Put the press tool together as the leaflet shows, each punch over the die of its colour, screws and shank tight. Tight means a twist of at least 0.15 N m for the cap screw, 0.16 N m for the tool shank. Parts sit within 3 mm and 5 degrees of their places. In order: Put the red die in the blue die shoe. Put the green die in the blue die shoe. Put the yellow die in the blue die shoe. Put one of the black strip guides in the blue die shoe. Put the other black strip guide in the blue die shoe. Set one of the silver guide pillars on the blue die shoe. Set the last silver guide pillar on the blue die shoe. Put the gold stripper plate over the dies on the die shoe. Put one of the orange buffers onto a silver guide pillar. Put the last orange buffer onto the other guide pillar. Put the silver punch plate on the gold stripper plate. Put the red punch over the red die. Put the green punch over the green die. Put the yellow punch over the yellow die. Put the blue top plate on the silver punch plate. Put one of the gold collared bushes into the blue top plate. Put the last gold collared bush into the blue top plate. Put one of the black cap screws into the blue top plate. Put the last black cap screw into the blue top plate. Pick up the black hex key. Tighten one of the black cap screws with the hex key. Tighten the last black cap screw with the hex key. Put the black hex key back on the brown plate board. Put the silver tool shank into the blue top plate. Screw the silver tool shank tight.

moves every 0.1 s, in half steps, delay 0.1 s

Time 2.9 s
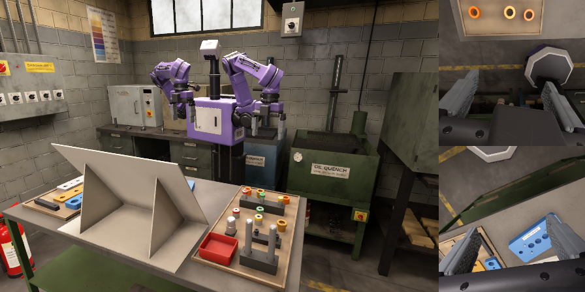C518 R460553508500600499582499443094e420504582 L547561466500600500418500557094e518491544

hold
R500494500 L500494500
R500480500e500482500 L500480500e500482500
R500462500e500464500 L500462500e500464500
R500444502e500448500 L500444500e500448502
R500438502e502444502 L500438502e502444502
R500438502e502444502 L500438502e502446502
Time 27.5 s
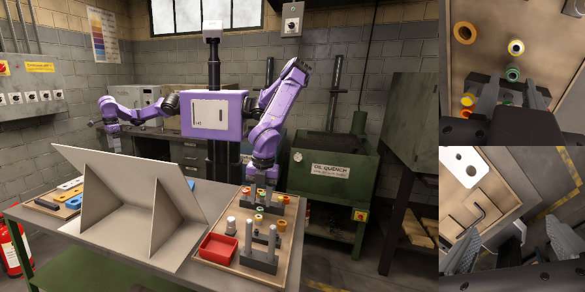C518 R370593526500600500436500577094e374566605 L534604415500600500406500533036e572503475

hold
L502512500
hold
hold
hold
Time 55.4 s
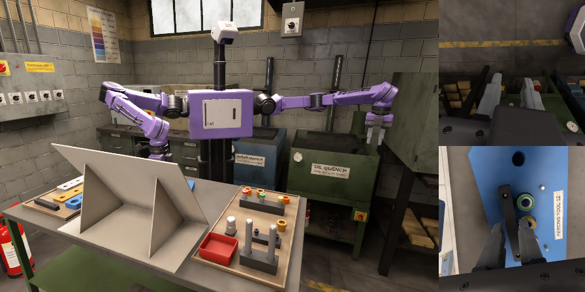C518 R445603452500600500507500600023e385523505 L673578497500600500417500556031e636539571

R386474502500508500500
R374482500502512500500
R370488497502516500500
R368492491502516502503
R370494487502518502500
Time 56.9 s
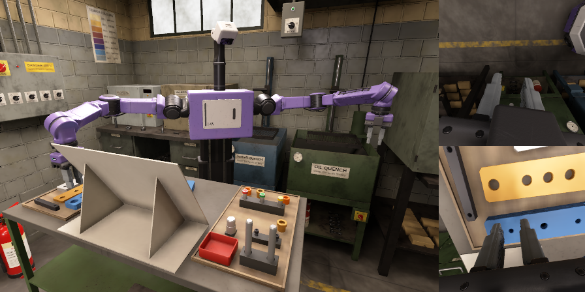C518 R368598439501600500537499593026e374536522 L673578497500600500418500557031e636539571

R410526453498506502500
R437528462
R463524475
hold
hold
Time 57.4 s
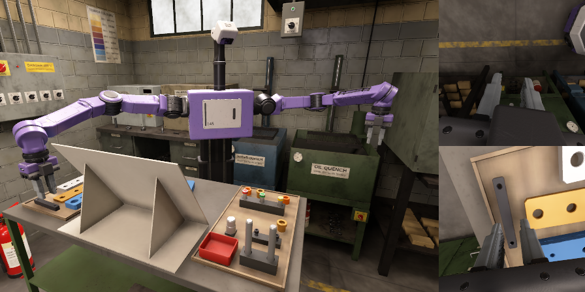C518 R350604430501600501541499591026e382533506 L673578497500600500417500557031e636539571

hold
hold
hold
R496516500
R492528502
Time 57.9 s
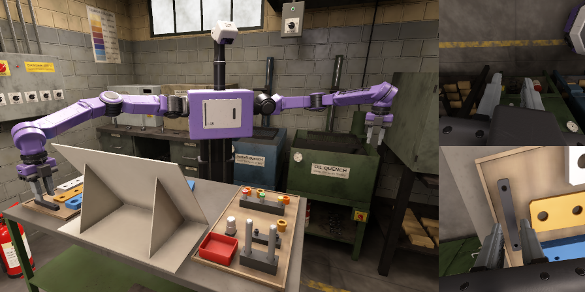C518 R350604430500600500541500591026e382533505 L673578497500600500417500556031e636539571

R492538502500502500500
R494532502
R498522500
hold
hold
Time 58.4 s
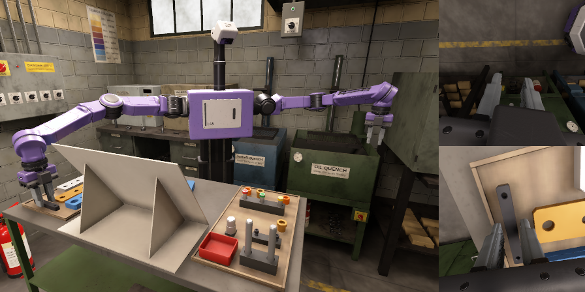C518 R348611430500600500542500591026e383536504 L673578497500600500417500556031e636539571

hold
R500500500500500500474
hold
hold
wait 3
R500480502
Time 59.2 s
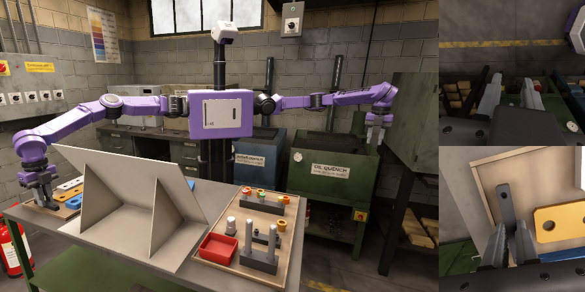C518 R348611430500600500542500591016e383536504 L673578497500600500417500556031e636539571

R502458502
R512426508
R525402517500498500500
R549396534500494500500
R572404549502492500500
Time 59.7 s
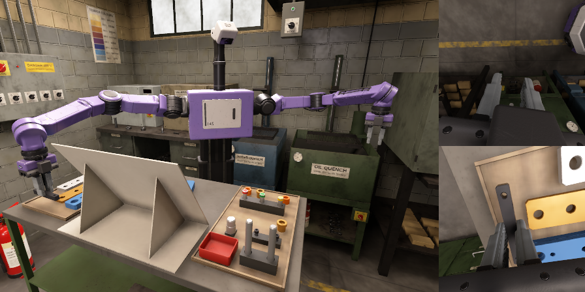C518 R351599431500600499541501591016e381532508 L673578497500600500417500557031e636539571

R594428559502488500500
R610448562502486500500
R620464562500486498500
R624476560500486498500e482588549 Le500502500
R628486558500486498500
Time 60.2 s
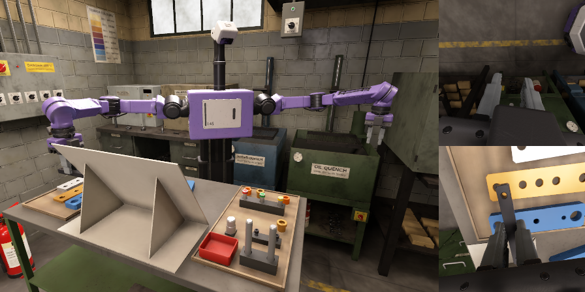C518 R371586444499600499533501594016e372538526 L673578497500600500418500557031e636539571

R626494556502484500500
R628500552502484500500
R630506549502484500500
R633512545502484498500
R633516539502484498500
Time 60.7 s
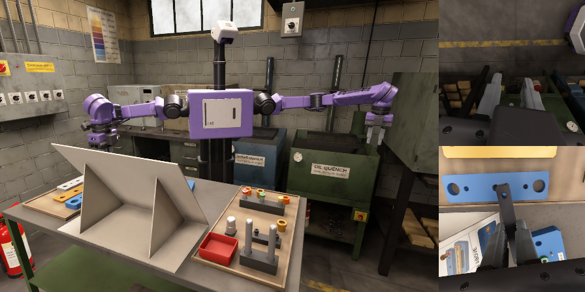C518 R398585455499600499522501597016e371549532 L673578497500600500417500556031e636539571

R633522535500484498500
R633526531500486498500
R633530525500486498500e514426452
R631534521500486498500
R628542516500488498500
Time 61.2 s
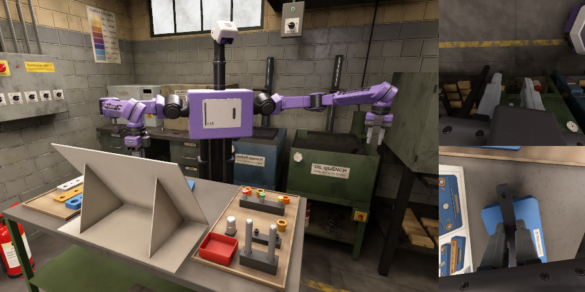C518 R426590461499600500512500599016e372540527 L673578497500600500417500557031e636539571

R618544514
R590544509
R562538508
R532526505
hold
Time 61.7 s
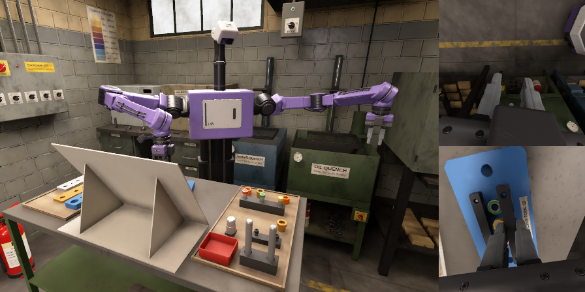C518 R446599463499600500508500600016e380526512 L673578497500600500417500556031e636540571

hold
hold
R500498500
R500500500500498500500
R500508500
R500516500
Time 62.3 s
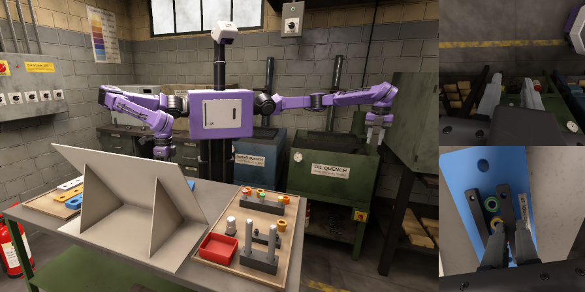C518 R447601464500600500507500600016e380526511 L673578497500600500417500556031e636540571

R500520500
R500520500
R500520500
R500520500
R500514500
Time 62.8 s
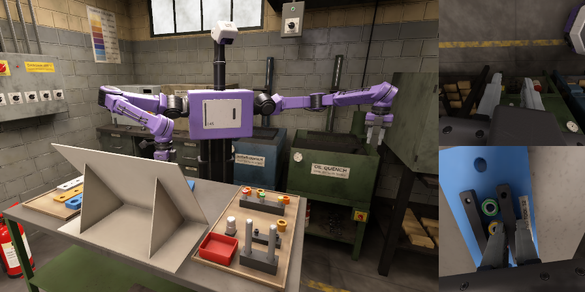C518 R447605464500600500507500600016e381527510 L673578497500600500417500556031e636540571

hold
R500502500
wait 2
R500504500500500500510
R500504500500500500507
hold
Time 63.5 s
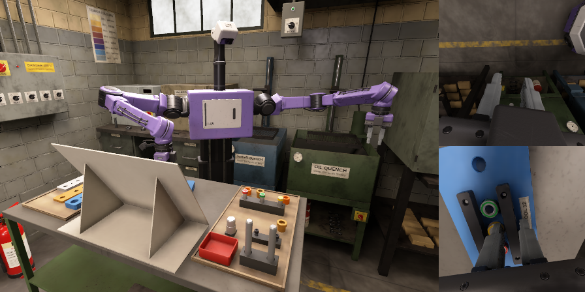C518 R447606464500600500507500600025e381527510 L673578497500600500417500557031e636540571

hold
R500492500
R500476498
R503454484500496500500
R505438464500490500500
R508434450500478500500
